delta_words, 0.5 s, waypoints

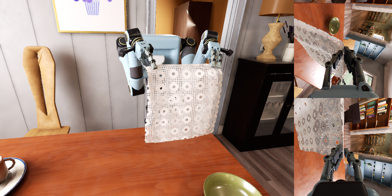R 32 129 628, 43 52 -74, 11 -84 -53, 3. L 301 130 676, -12 52 -85, 9 -84 -53, 3. Camera 527, 1 38 92, 100 -2 0

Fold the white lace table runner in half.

R right 19 down 3 near 89 tipaway 3 cw 4 tipleft 4 close 1 L right 14 down 3 near 90 tipaway 4 ccw 4 tipright 2 open 3
